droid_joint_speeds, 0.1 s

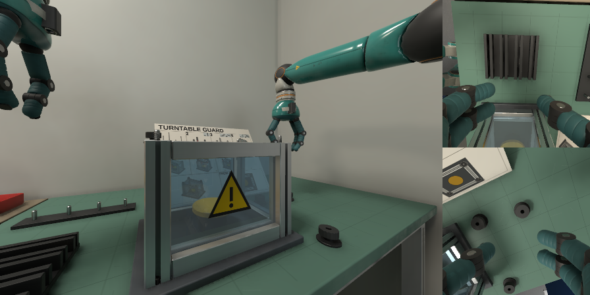R joints 116 72 -82 64 -77 98 -60, 595 -376 182, 0 1 -100, -20 -98 -1, 44, tips 0 -31 145, 12 30 147, -12 30 147. L joints 135 72 -86 105 -61 94 70, 448 172 237, 0 0 -100, 99 13 0, 43, tips 0 31 145, 12 -30 146, -12 -30 146. Torso joints 422. Base. Head -17 0. Camera 188 -27 178, 96 -30 0, -30 -96 0

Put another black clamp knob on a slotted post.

[-0.28, -0.01, -0.05, -0.02, 0.00, -0.27, -0.68, 0.65, 0.000, 0.000, 0.000, 0.000, 0.000, 0.000, 0.000, 0.000, 0.000, -0.01, -0.01, 0.00, -0.01, 0.00, -0.01, -0.01, 0.65, 0.000, 0.000, 0.000, 0.000, 0.000, 0.000, 0.000, 0.000, 0.000, 0.002, 0.000, 0.000, 0.00, 0.00, 0.00]
